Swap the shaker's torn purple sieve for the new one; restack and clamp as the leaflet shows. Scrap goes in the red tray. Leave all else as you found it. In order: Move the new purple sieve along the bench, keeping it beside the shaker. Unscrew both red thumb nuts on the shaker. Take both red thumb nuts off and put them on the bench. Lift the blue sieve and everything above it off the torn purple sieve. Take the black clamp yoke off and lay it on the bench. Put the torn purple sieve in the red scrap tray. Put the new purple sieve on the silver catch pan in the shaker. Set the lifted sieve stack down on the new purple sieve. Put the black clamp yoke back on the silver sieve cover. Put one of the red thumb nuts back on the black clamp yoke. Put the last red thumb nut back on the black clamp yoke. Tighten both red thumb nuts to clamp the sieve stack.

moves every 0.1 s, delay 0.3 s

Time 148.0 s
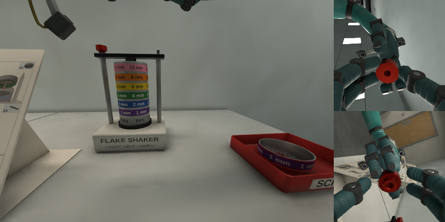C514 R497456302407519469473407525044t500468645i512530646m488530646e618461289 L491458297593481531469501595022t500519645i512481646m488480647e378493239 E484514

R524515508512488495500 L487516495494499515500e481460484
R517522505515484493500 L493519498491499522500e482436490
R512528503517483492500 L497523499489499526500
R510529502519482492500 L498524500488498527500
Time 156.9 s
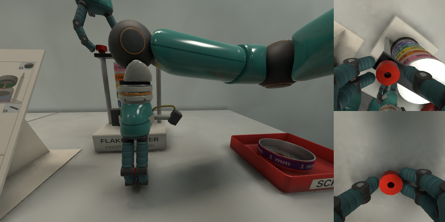C514 R487543299500600500506500400024t500479646i512521646m488521646e560489313 L452472340500600500581500558036t500527645i512474646m488474646e430421268 E484514

Rt500513496i500493498m500491498
R500499500t500509497i500495498m500494498
R500491500t500509497i500493498m500493498
R500482500t500510496i500492497m500491497
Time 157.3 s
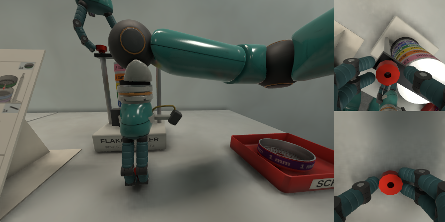C514 R487543299500600500506500400023t500480645i512520646m488521646e560489313 L452472340500600500581500558036t500527645i512474646m488474646e430421268 E484514

R500477501500499500500t500511496i500491497m500490497
R502474501500498500500
R503466502500496500500
R504458503500493500500e502466506
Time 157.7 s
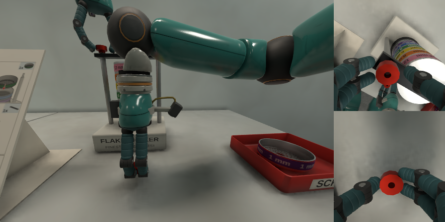C514 R487536299500600500507500400021t500481645i512519646m488520646e559486313 L452472340500600500581500558036t500527645i512474646m488474646e430421268 E484514

R506453504500492500500e504457505 Le503497499
R507449504500491499500e506452503
R506448504500491499500e505454500
R506448505500491500500e506455497
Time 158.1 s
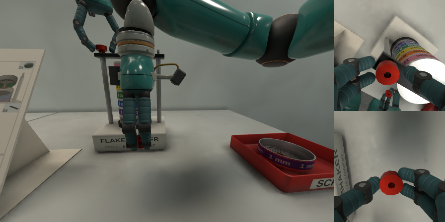C514 R489519300500600500515500401021t500481645i512519646m488520646e561472316 L452472340500600500581500558036t500527645i512474646m488474646e430420268 E484514

R506447505500491500500e507457495
R507449505499491500500e507457492
R507448505499491499500e506458490
R506447506500491500500e505458488
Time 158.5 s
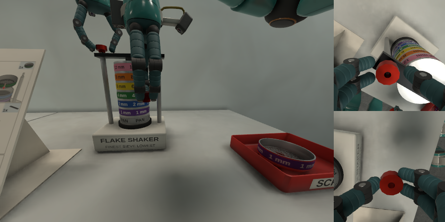C514 R491499302500600500527501404021t500481645i512519646m488520646e563457315 L452472340500600500581500558036t500527645i512474646m488474646e431420268 E484514

R505450510500490500500e504461486 Le500500500
R505453518500489500500e502465486
R503466532500488500500e499475489
R501478544501488500500e495482492
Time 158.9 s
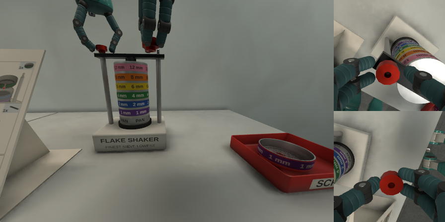C514 R494474305500600500542500409021t500481645i512519646m488520646e566435309 L452472340500600500581500558036t500527645i512474646m488474646e431420268 E484514

R499490551501489500500t500512496m500489497e490490496
R498496552501489500500t500514495i500489497m500488496e485500501 L500500500
R498501550501490500500t500515494i500488496m500487495e481508505
R498503546501491500500t500516493m500486495e479506504
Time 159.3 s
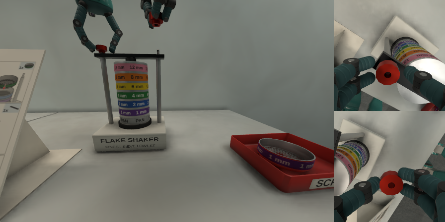C514 R495463323500600499557500418021t500481645i512519646m488520646e564427306 L452472340500600500581500558036t500527645i512474646m488474646e431420268 E484514

R498502535501494500500i500488496
R498502524501496500500
R499502511
hold
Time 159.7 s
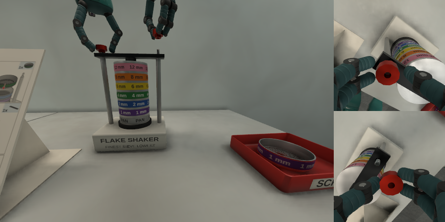C514 R494463341500600499567500426020t500482645i512519646m488520646e556429307 L452472340500600500581500558036t500527645i512474646m488474646e431420268 E484514

R500500500
hold
R500501501
R500507501
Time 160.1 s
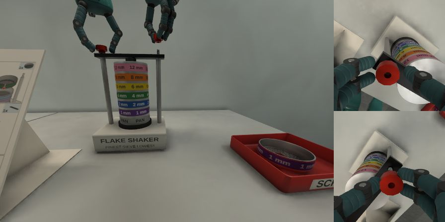C514 R494464344500600500568500427020t500482645i512519646m488520646e554430307 L452472340500600500581500558036t500527645i512474646m488474646e431420268 E484514

R500514501
R500515501
R499511501500499500500
R499509500
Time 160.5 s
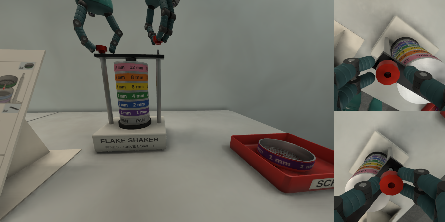C514 R494466345500600500568500427020t500482645i512519646m488520646e554430308 L452472340500600500581500558036t500527645i512474646m488474646e431420268 E484514

R500510500
R500508501
hold
hold
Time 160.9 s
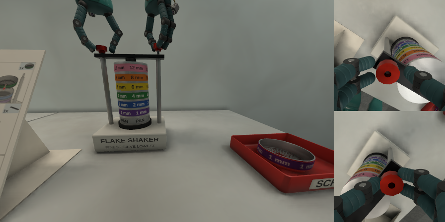C514 R494471345500600500569500427020t500482645i512519646m488520646e556433309 L452472340500600500581500558036t500527645i512474646m488474646e431420268 E484514

R501501501500512500500t500516494i500487496m500485495
R501501502500524500500
R501501502500537500500e502494497
R501502501500547500500
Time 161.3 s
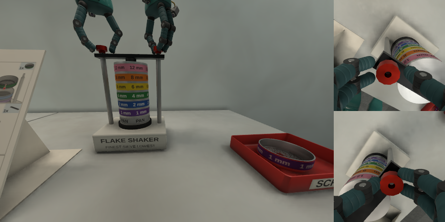C514 R494472345500600500564500423020t500482645i512518646m488520646e556434309 L452472339500600500581500558036t500527645i512474646m488474646e431420268 E484514

R501502501500552500500
R501502502500554500500
R500502501500553500500e501493497
R500502501501553500500
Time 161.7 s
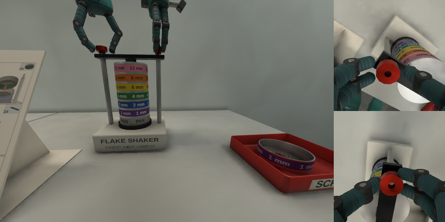C514 R494472345500600500515500401020t500482645i512518646m488520646e556432309 L452472339500600500581500558036t500527645i512474646m488474646e431420268 E484514

R500502501500553500500
R500502501500554500500
R500502502500554500500e499493497
R499502502500554499500
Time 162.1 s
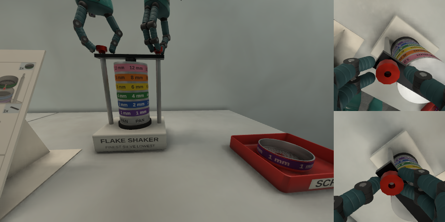C514 R495472344500600500433500425020t500482645i512519646m488520646e557429308 L452472339500600500581500558036t500527645i512474646m488474646e431420268 E484514

R499502502500553500500
R499502502500553500500e500493496
R500502502500553500500
R499502502500554500500
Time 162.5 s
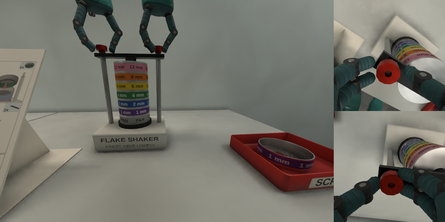C514 R495471344500600500400500495020t500482645i512518646m488519646e557427306 L452471340500600500581500558036t500527645i512474646m488474646e431420268 E484514

R500503502500554500500e498493497
R500503502500553499500
R500503502500554499500
R500503502500554500500e498493496
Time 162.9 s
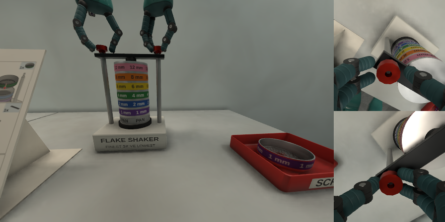C514 R494472344500600500425500566020t500481645i512518646m488519646e557424305 L452472340500600500581500558036t500527645i512474646m488474646e431420268 E484514

R500503502500554500500
R500503502500554500500
R500503502500554500500e496492495
R500503502500554500500
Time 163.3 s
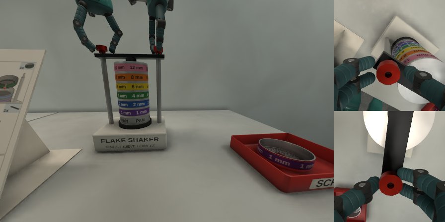C514 R494472344500600500494500600020t500481645i512518646m488519646e556421303 L452472340500600500581500558036t500527645i512474646m488474646e431420268 E484514

R500503501500553499500
R500503501500553500500e495492495
R500503501500553500500
R500503501500550500500
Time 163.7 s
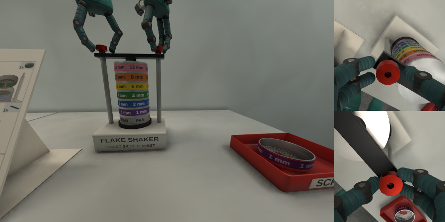C514 R494472344500600500567500575020t500481645i512518646m488519646e554418301 L452472340500600500581500558036t500527645i512474646m488474646e431420268 E484514

R500503501499531500500
R500503501499512500500
hold
hold
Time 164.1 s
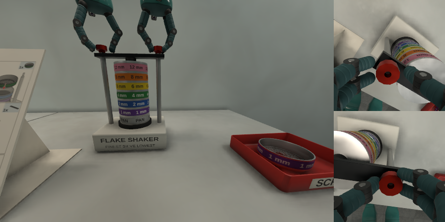C514 R494472344500600500598500519020t500481645i512518646m488519646e553415299 L452472340500600500581500558036t500527645i512474646m488474646e431420268 E484514

Rt500513495i500491497m500490497
R500503500500497500500t500505498i500497499m500497499
R500503500500488500500t500499500i500501500m500501500e499499500
R500503500500477500500t500498500i500502500m500502500
R500502500500463499500t500497500i500503500m500503500
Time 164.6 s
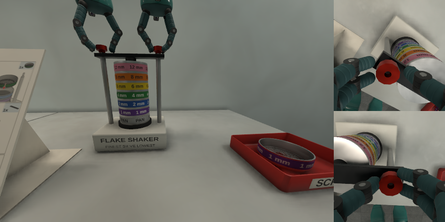C514 R494472344500600500599500517020t500481645i512518646m488519646e553415299 L452472340500600500581500558036t500527645i512474646m488474646e431420268 E484514

R500501500500452500500t500496500i500503500m500503500
R501500500500448500500m500503500e504506505
R501499499500447500500i500502500m500501500
R500499499500448500500t500499500i500502500m500501500
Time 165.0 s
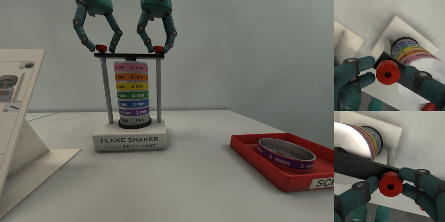C514 R494472344500600500583500556026t500478645i512521646m488522646e554417300 L452472340500600500581500558036t500527645i512474646m488474646e431420268 E484514

R501501500500447500500t500499500e504508505
R501500500500447500500
R501499500500448500500e502506504
R501500500500447500500
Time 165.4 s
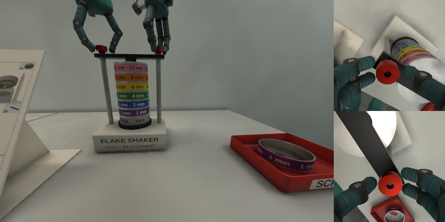C514 R494472344500600500529500596031t500475645i512523646m488524646e555420302 L452472339500600500581500558036t500527645i512474646m488474646e431420268 E484514

R501500500500447500500
R501501501500447500500m500500501e501506504
R500500501500447500500
R500500501500447500500
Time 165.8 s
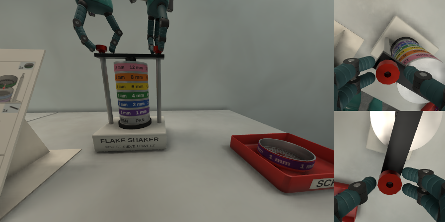C514 R494472344500600500445500583032t500475646i512524646m488524646e557424304 L452472339500600500581500558036t500527645i512474646m488474646e431420268 E484514

R500500501500448500500e500506503
R500500501500448500500
R500499500500448500500
R500500500500447500500e499505503
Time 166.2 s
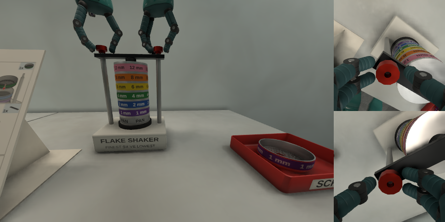C514 R495472344500600500402500520032t500475646i512524646m488524647e557426306 L452472340500600500581500558036t500527645i512474646m488474646e431420268 E484514

R500500501500448500500
R499499501500447500500
R499500501500447500500e499506502
R499500500501447500500
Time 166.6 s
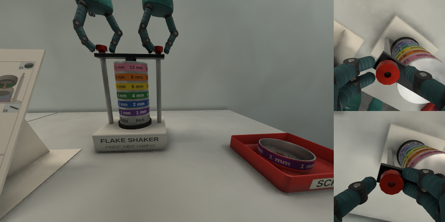C514 R495472344500600500416500445032t500475646i512524646m488524647e557429307 L452472339500600500581500558036t500527645i512474646m488474646e431420268 E484514

R500500500501448500500
R500499500500448500500e498503502
R499500500500448500500
R499500500500447500500
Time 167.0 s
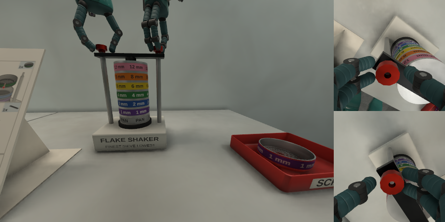C514 R494471345500600500480500402032t500475646i512524646m488524647e557431308 L452472340500600500581500558036t500527645i512474646m488474646e431420268 E484514

R500501500500450500500e499504502
R500500500500469500500
R500499500500489500500
hold
